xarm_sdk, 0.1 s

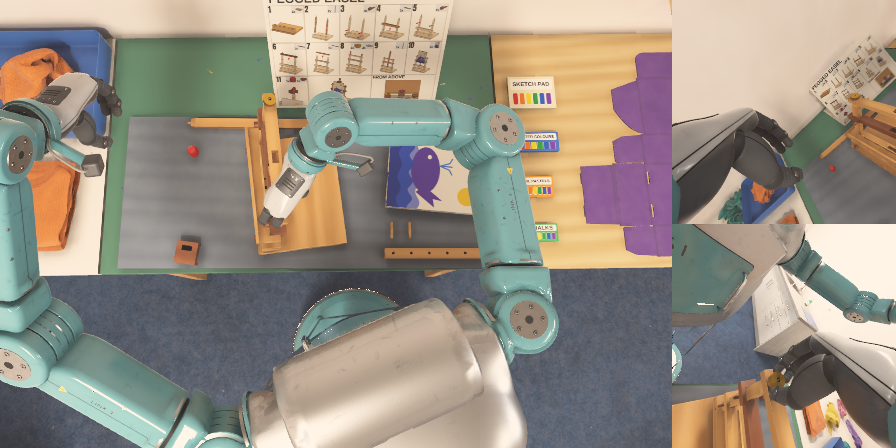R 386 35 333, 7 20 -98, -49 86 14, 16, tips 13 31 124, 24 64 126, 5 60 124. L 561 223 508, 0 0 -100, -91 42 0, 33, tips 15 -23 125, 24 -70 125, 7 -71 126. Base. Camera 188 13 1154, 16 -7 -98, -38 -93 0
right.set_servo_cartesian([385.8, 34.5, 332.9, 171.9, 8.8, -151.4])
right.set_gripper_position(138)
right.move_thumb(13.3, 31.4, 124.1)
right.move_index(24.4, 63.5, 125.7)
right.move_middle(5.5, 60.4, 124.0)
left.set_servo_cartesian([560.7, 223.0, 508.1, 180.0, 0.1, -115.1])
left.set_gripper_position(289)
left.move_thumb(15.5, -22.9, 124.6)
left.move_index(23.8, -70.1, 125.2)
left.move_middle(6.8, -71.0, 125.7)
base.move(0.0, 0.0, 0.0)

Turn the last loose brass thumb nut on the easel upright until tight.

right.set_servo_cartesian([384.5, 34.8, 333.0, 168.9, 4.2, -175.9])
right.set_gripper_position(6)
right.move_thumb(18.4, 52.9, 116.1)
right.move_index(21.8, 50.1, 120.6)
right.move_middle(5.5, 53.3, 121.0)
left.set_servo_cartesian([560.5, 223.3, 508.1, 180.0, 0.1, -115.1])
left.set_gripper_position(293)
left.move_thumb(15.6, -23.4, 124.7)
left.move_index(23.8, -70.8, 125.1)
left.move_middle(6.8, -70.9, 125.7)
base.move(-0.1, -0.1, 0.0)
